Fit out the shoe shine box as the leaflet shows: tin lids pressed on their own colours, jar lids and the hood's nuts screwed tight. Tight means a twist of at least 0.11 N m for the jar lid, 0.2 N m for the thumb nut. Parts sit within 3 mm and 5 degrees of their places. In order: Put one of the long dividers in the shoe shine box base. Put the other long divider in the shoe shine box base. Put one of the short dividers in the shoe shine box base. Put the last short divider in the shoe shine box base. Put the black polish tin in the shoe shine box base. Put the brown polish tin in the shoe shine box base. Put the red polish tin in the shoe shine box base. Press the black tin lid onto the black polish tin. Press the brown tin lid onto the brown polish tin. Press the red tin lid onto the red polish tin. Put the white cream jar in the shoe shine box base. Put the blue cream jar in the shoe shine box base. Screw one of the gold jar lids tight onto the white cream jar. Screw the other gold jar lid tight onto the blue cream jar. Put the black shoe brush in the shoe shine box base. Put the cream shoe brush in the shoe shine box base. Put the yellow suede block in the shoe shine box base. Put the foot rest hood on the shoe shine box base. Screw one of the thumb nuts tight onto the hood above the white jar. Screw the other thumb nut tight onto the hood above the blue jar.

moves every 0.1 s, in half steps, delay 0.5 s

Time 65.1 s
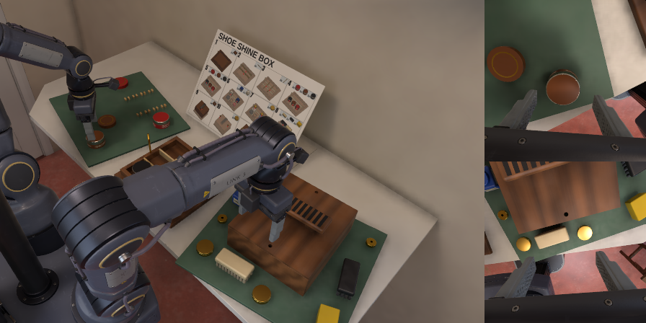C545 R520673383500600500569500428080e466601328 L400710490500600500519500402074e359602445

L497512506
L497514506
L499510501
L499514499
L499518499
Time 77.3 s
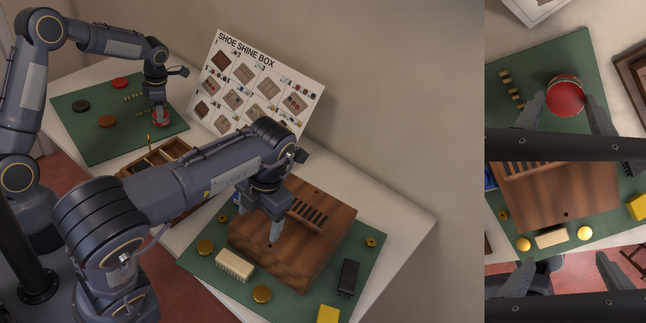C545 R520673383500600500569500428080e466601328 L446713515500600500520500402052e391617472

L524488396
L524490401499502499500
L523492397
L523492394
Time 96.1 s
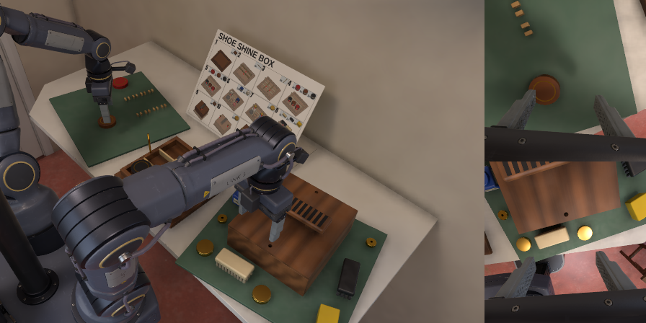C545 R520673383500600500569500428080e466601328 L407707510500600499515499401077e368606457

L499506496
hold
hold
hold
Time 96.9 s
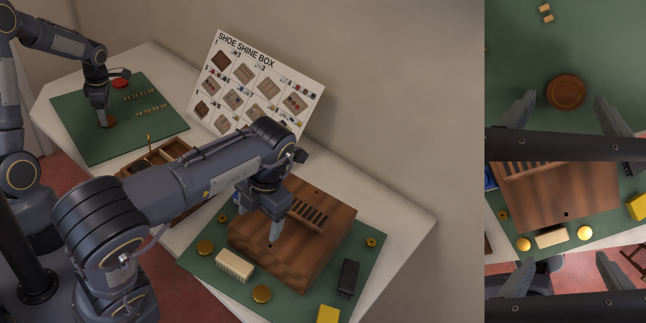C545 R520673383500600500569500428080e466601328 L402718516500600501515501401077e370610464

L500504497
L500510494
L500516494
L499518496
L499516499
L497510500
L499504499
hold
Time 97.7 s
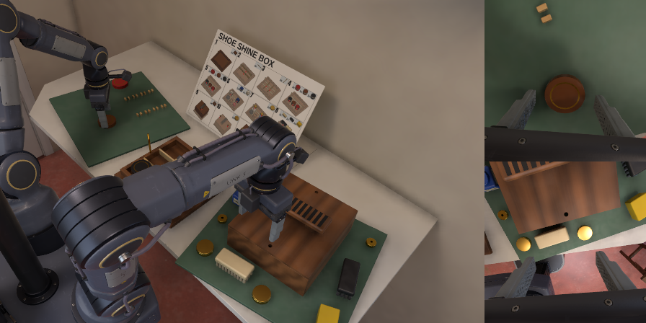C545 R520673383500600500569500428080e466601328 L402719516500600501515501401077e370610464

hold
L499500499500500500460
L499500499500500500460
L499498499500500500460
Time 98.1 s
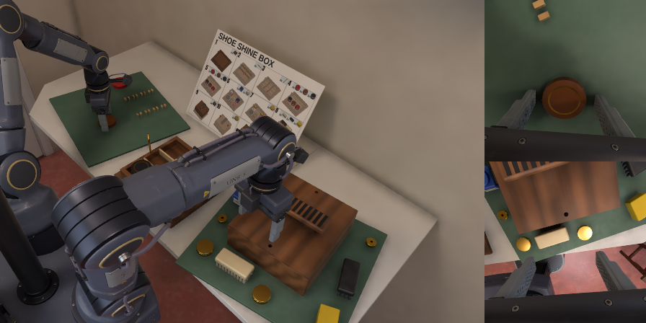C545 R520673383500600500569500428080e466601328 L402723516500600501515501401077e371611466

hold
L499498499500500500460
L499500499500500500490
L499500499500500500490
L499498499500500500490
hold
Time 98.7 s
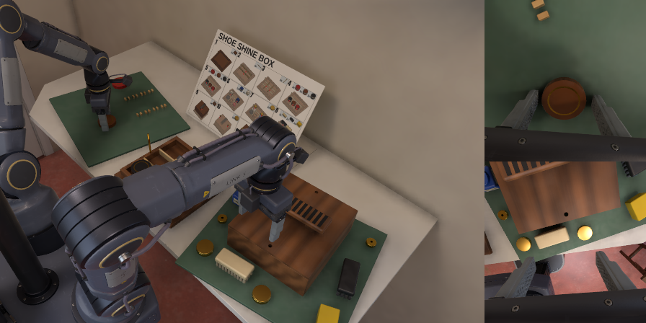C545 R520673383500600500569500428080e466601328 L402723516500600500515500401064e371611466

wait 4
L500480497
L503460494
L509440486
L517430475
L532426455
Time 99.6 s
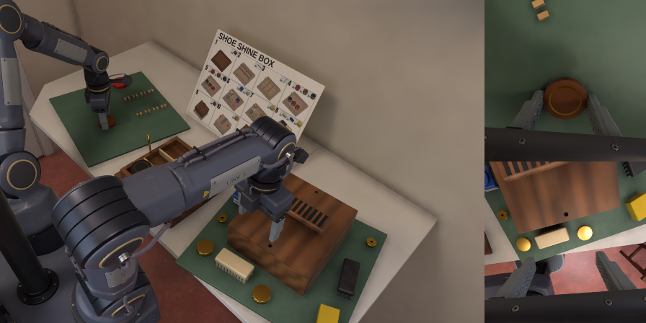C545 R520673383500600500569500428080e466601328 L402723516500600500515500401057e371611466

L542432437
L549446430
L555456424
L558466422
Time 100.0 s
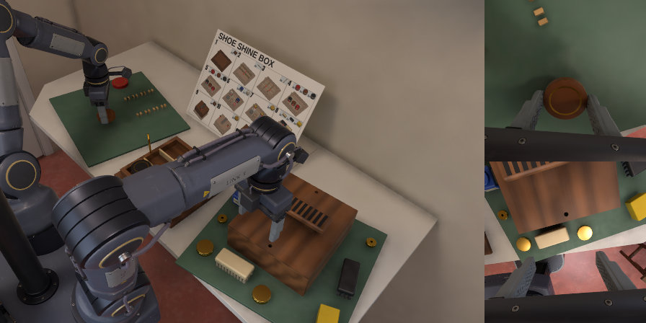C545 R520673383500600500569500428080e466601328 L403713514500600500515501401057e369608462

L562468420
L561476419
L561482416
L561488413
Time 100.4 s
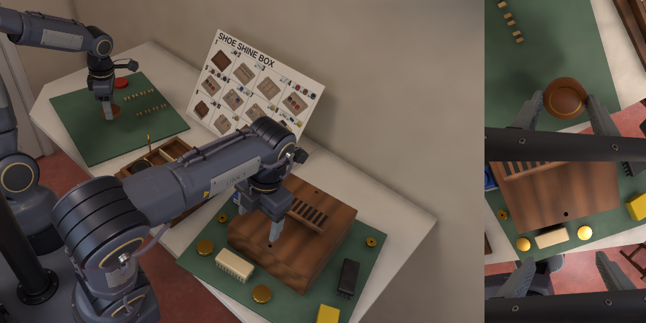C545 R520673383500600500569500428080e466601328 L413700500499600501515501401057e365604452

L563492413
L565496415
L562500417
L558508424
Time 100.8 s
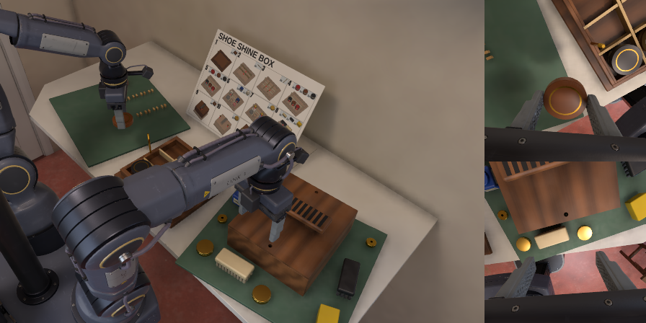C545 R520673383500600500569500428080e466601328 L427694483499600501515501401057e365602448

L549516436
L539524445
L530528454
L519530471
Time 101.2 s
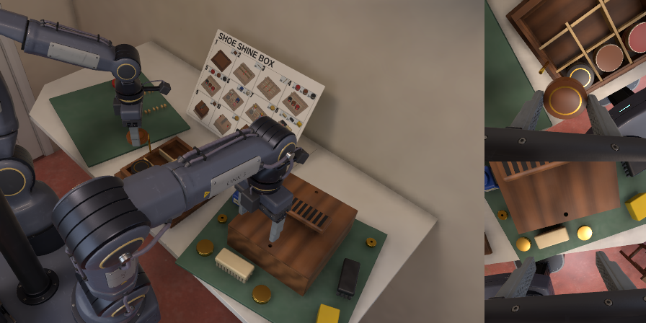C545 R520673383500600500569500428080e466601328 L441692464499600501515501401057e371601448

L507534485
L500528494
L497520497
L497508497
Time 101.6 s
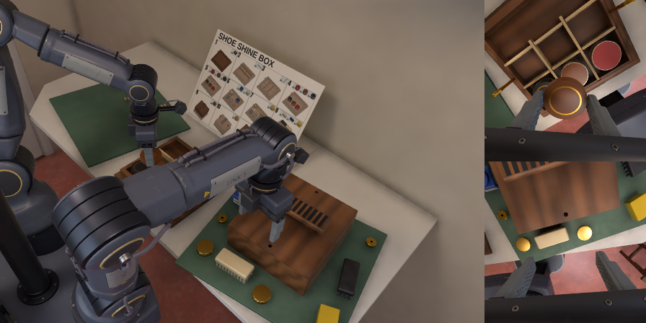C545 R520673383500600500569500428080e466601328 L452697451499600500515501401057e381602448

hold
hold
L497500500
L497502500
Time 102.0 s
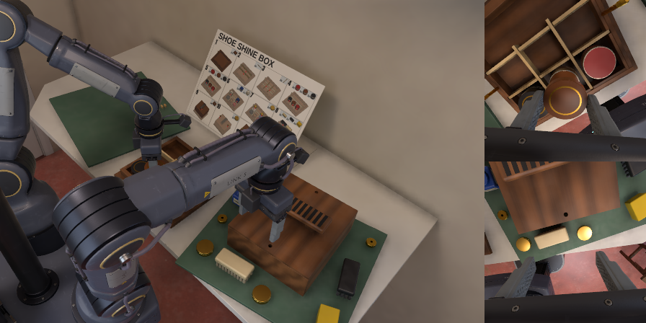C545 R520673383500600500569500428080e466601328 L454703448499600500515500401057e387603449

L497512503498500507500
L499522504498500513500
L501530504498500516500
L501532501497500517500
L500524500498500513500
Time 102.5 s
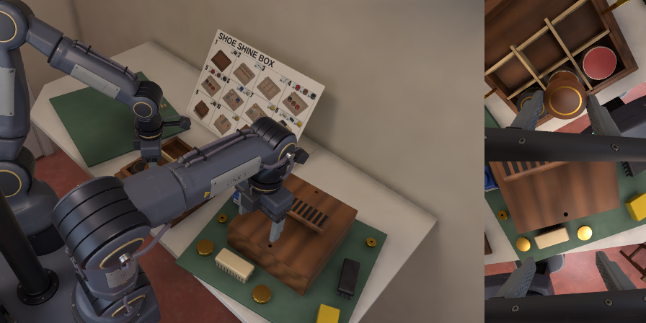C545 R520673383500600500569500428080e466601328 L454704448500600500515500401057e388603449

L499518499
L499512499500500503500
L497508500
L492504500
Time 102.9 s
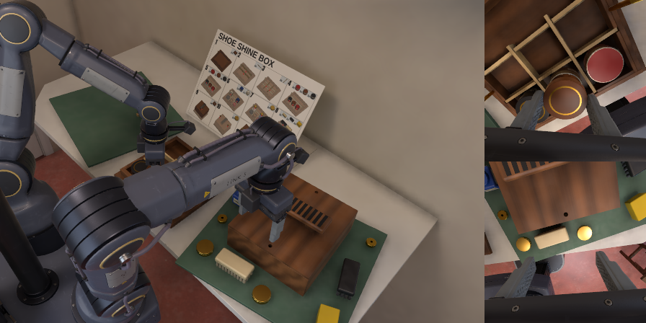C545 R520673383500600500569500428080e466601328 L454709448491600499515500401057e395605451

L486502497500500497500
L489500497502500484500
L496500499503500475500
L500502500505500479500
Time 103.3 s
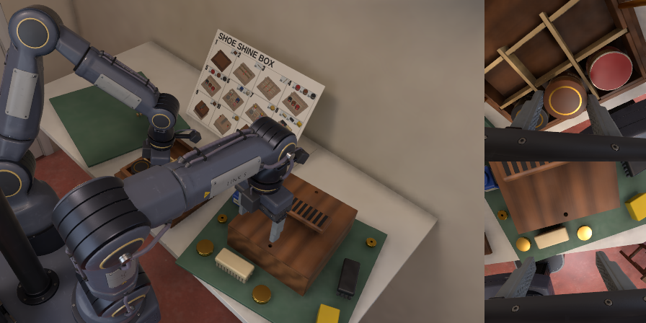C545 R520673383500600500569500428080e466601328 L454713448485599498515500401057e401608453

L501504501503500489500
L501506501
L499508501
L499508501
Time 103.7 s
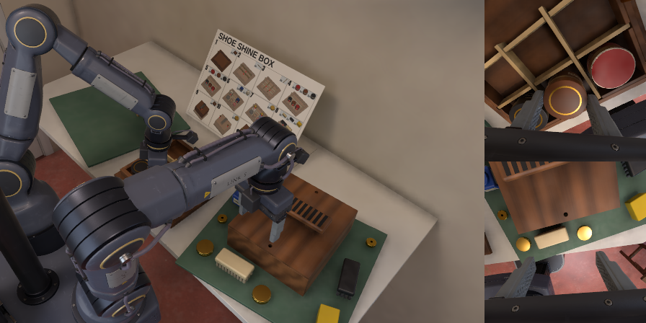C545 R520673383500600500569500428080e466601328 L453714448489599498515500401057e398607452

L497508500
hold
hold
L500498500
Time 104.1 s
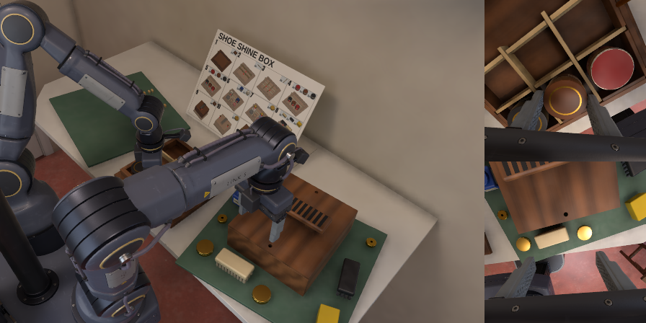C545 R520673383500600500569500428080e466601328 L453715448499600501515501401057e394605452

L499492499
L499486499
L499486499
L499490499
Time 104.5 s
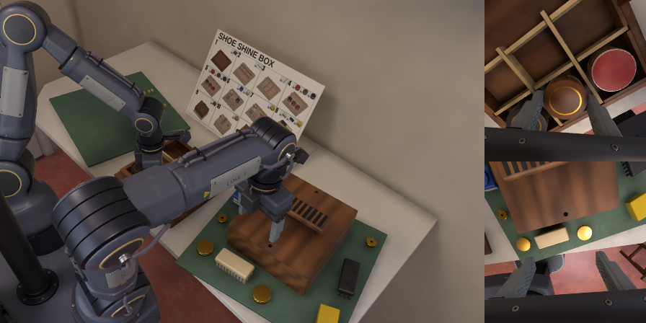C545 R520673383500600500569500428080e466601328 L453716448500600500515500401057e395606452

hold
hold
hold
hold
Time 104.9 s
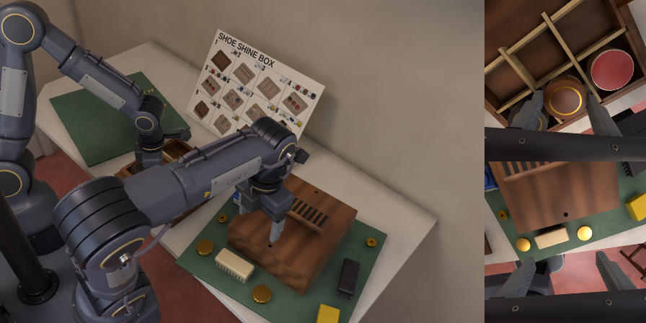C545 R520673383500600500569500428080e466601328 L454714448499600501515501401057e394605451

hold
hold
L496500499
hold
L497498500
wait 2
L497502497
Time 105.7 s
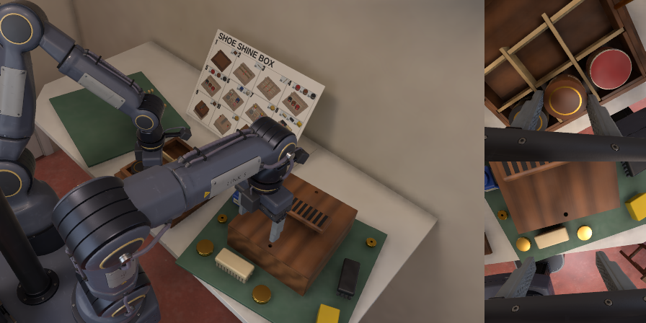C545 R520673383500600500569500428080e466601328 L454714448499600501515501401057e393605451

L497506497
L497508497
L497506497
L496506499
L497504500499500499514
L497500500499500499510
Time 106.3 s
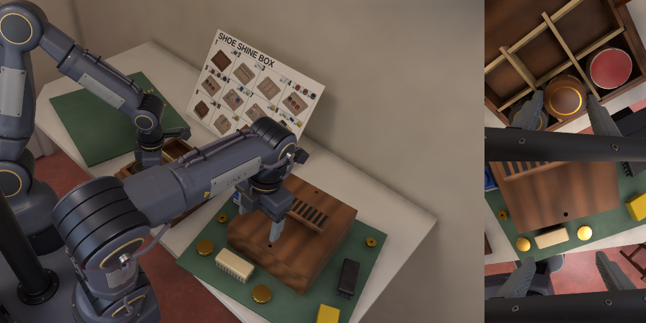C545 R520673383500600500569500428080e466601328 L453714448499600500515501401057e393605451

hold
hold
hold
L499500499
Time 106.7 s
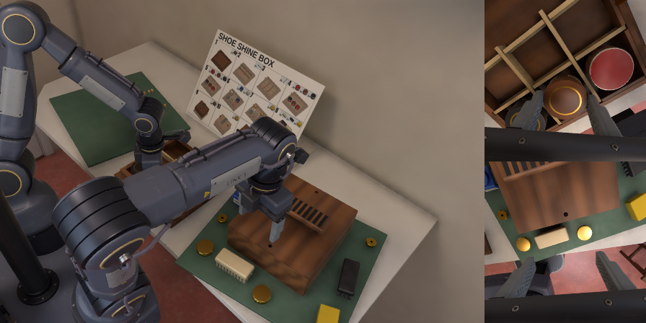C545 R520673383500600500569500428080e466601328 L453716448499600501515501401057e394605451

hold
hold
hold
L497480500
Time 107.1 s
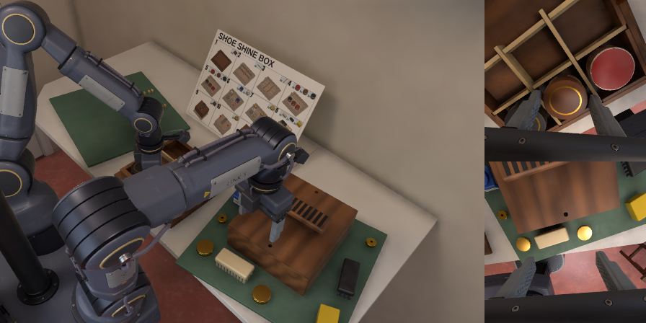C545 R520673383500600500569500428080e466601328 L453716448500600500515500401067e394606452

L496460504
L493442513
L490428527500500500511
L481424546
L471432565
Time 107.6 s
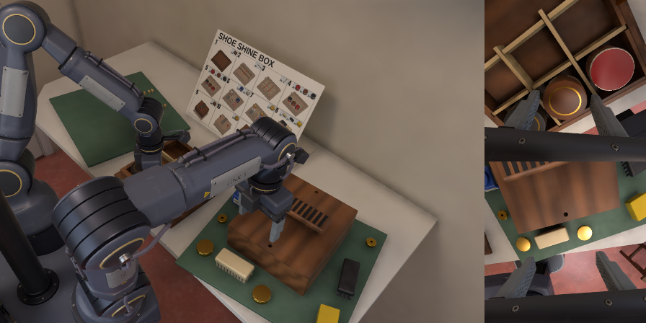C545 R520673383500600500569500428080e466601328 L453716448500600500515500401067e394606452

L459450581
L452472591
L452490594
L453498598
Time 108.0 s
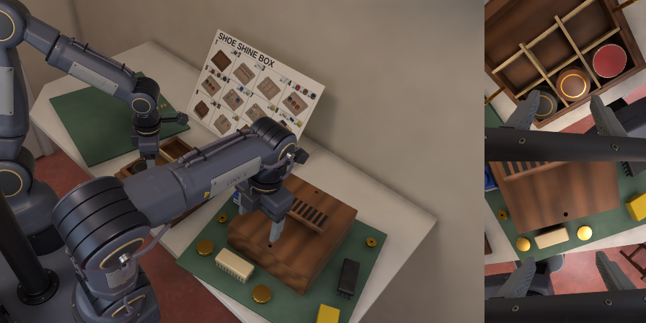C545 R520673383500600500569500428080e466601328 L451701454500600500514500401067e383603450

L456502596
L453504593
L451504593
L452504591
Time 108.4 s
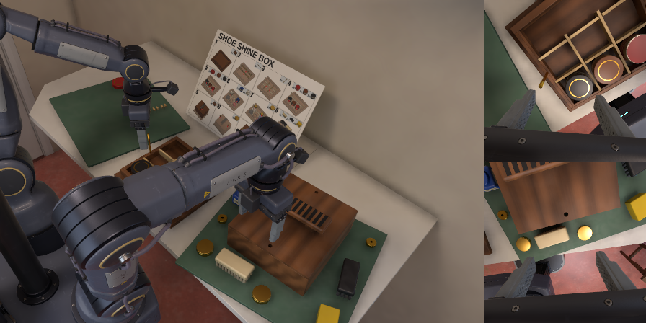C545 R520673383500600500569500428080e466601328 L442693473500600500515500401078e374603451

L453504596
L456502598
L459504601
L459510598
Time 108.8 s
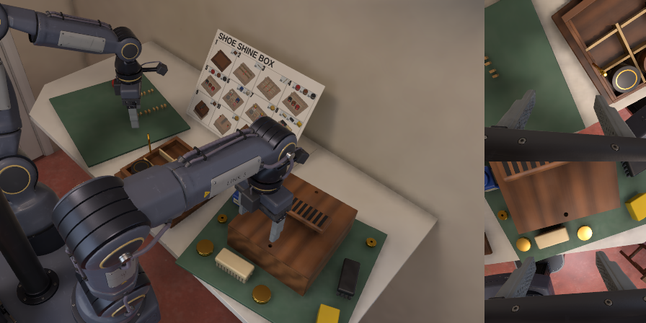C545 R520673383500600500569500428080e466601328 L432694494500600499514499401078e372604454

L459514596
L459514596
L463514597
L465516599
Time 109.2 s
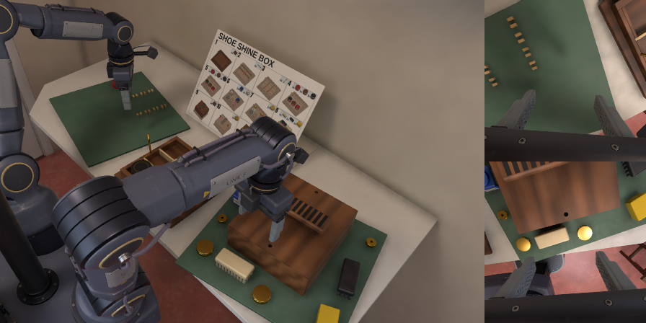C545 R520673383500600500569500428080e466601328 L423695513500600499514499401078e373607459

L462518596
L459522593503498500500
L463526586
L468532579
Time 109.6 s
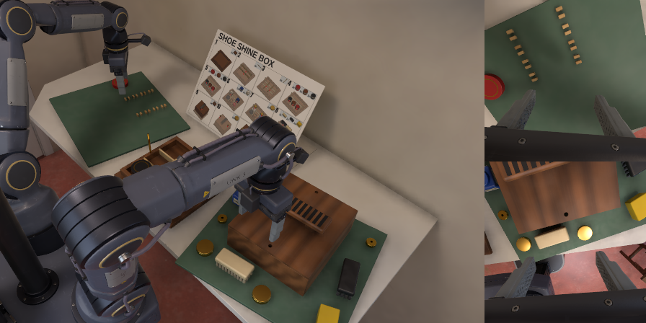C545 R520673383500600500569500428080e466601328 L415698535500600499514499401078e376613470

L472538566
L475540552
L484538529
L493536513
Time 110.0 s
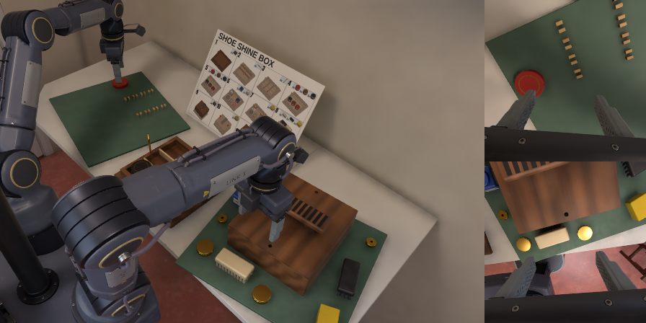C545 R520673383500600500569500428080e466601328 L406703556500600500515500401078e379626483

L497526503
L500520500
L500510500
hold
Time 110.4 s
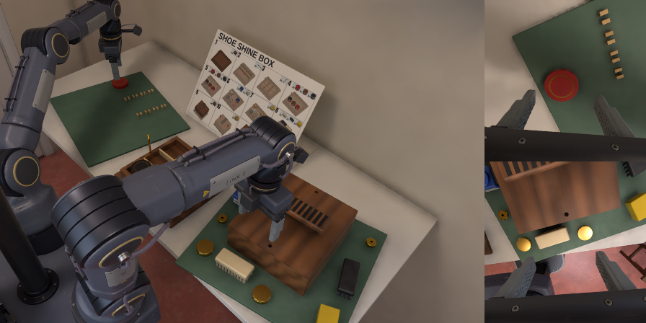C545 R520673383500600500569500428080e466601328 L400711570500600500515500401078e381642494

hold
hold
hold
hold
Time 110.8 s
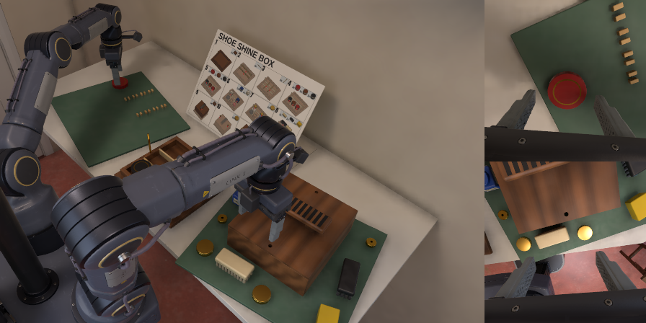C545 R520673383500600500569500428080e466601328 L400717571500600500515500401078e381646496

L501496496
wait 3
L501506496
L504514493
L502520493
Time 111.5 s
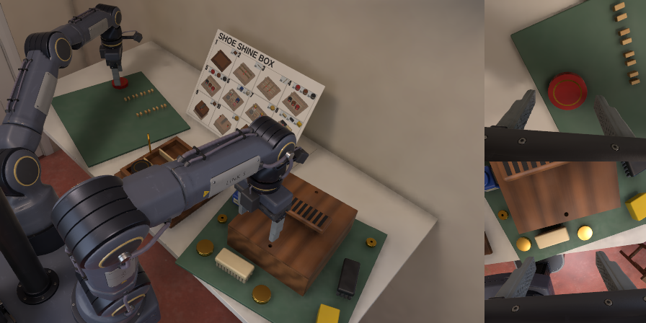C545 R520673383500600500569500428080e466601328 L400717571500600500515500401078e381646496

L499522496
L499518499
L500512500
hold
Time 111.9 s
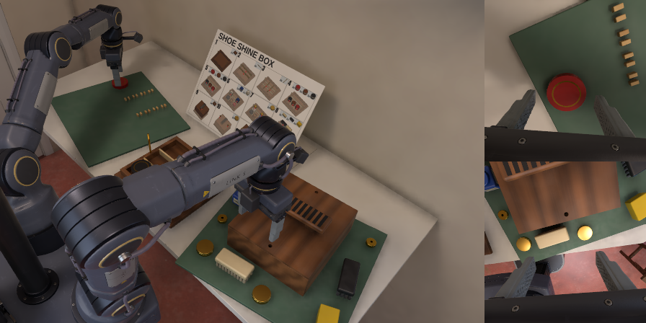C545 R520673383500600500569500428080e466601328 L400718570500600500515500401078e381646495

hold
L499498496500500500460
L497498497500500500460
L499498499500500500460
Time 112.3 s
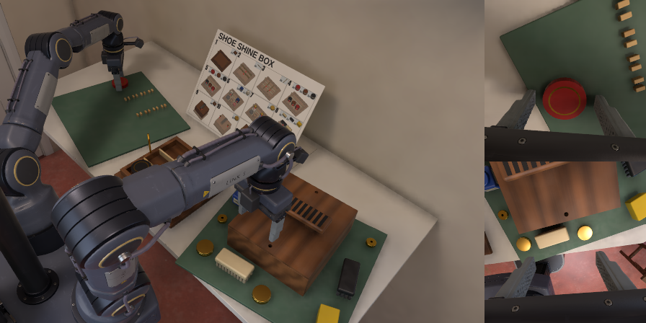C545 R520673383500600500569500428080e466601328 L401723570500600500515500401078e381647496

hold
hold
L500498497500500500460
L500498497500500500490
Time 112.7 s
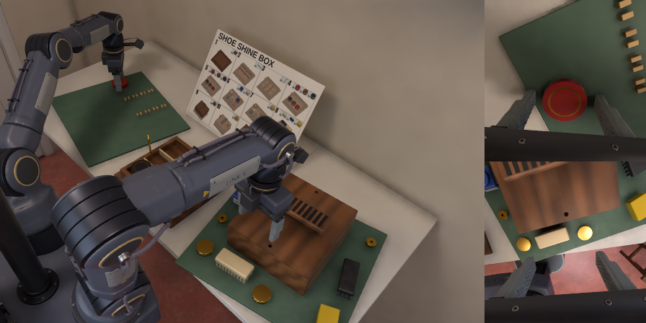C545 R520673383500600500569500428080e466601328 L401723570500600500515500401078e381647496

L499498499500500500490
L499498499500500500490
hold
hold
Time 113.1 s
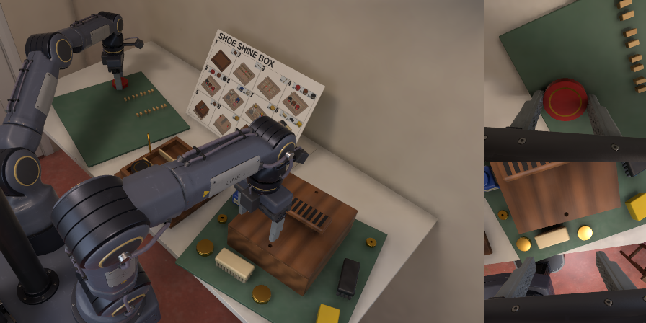C545 R520673383500600500569500428080e466601328 L401723570500600500515500401056e381647496

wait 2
L500480497
L503462492
L510446476
L520438458
L529440438500502500500
